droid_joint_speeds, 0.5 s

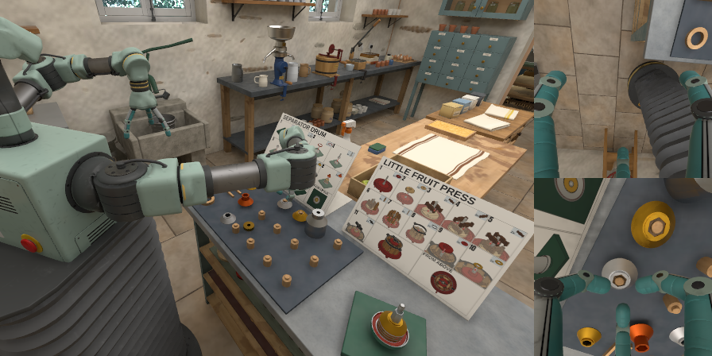R joints 90 59 -101 79 -116 95 24, 525 -455 929, 0 0 -100, -84 55 1, 33, tips 0 -25 132, 21 12 132, -21 12 132. L joints 107 25 -90 94 -114 118 -60, 497 91 1125, 0 0 -100, 0 -100 0, 142, tips 0 82 147, 71 -41 147, -71 -41 147. Torso joints 402. Base. Camera -293 -593 1550, 81 22 -55, 28 -96 4

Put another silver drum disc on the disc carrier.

[-0.01, -0.01, 0.00, -0.01, 0.00, -0.01, 0.00, 0.77, 0.000, 0.000, 0.000, 0.000, 0.000, 0.000, 0.000, 0.000, 0.000, 0.00, 0.00, 0.00, 0.00, 0.00, 0.00, 0.00, 0.00, 0.000, 0.000, 0.000, 0.000, 0.000, 0.000, 0.000, 0.000, 0.000, 0.000, 0.000, 0.000, 0.000]
